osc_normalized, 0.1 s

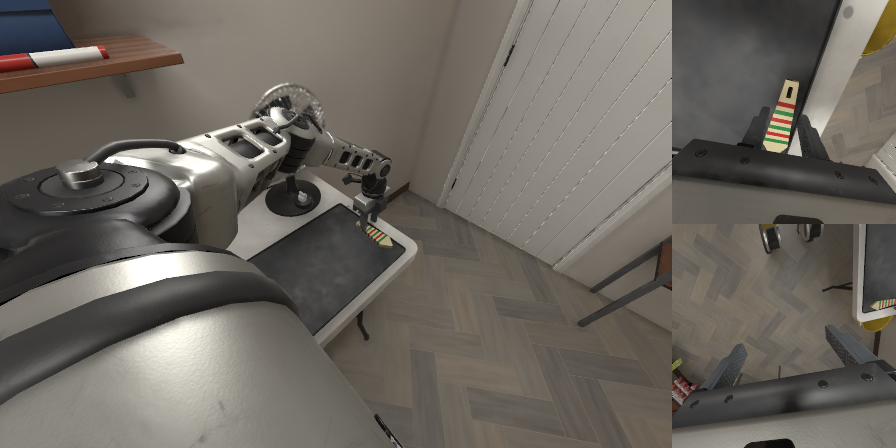R 384 -120 1201, 0 0 -100, 0 100 0, 110. L 527 395 786, 0 0 -100, 100 4 0, 40. Base. Head 49 46. Camera 93 61 1332, 46 52 -72, 75 -66 0

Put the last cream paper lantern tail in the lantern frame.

[0.000, 0.000, 0.000, 0.000, 0.000, 0.000, -1.00, 0.003, -0.005, -0.013, 0.000, 0.000, 0.000, 0.28, 0.000, 0.000, 0.000, 0.000, 0.000]
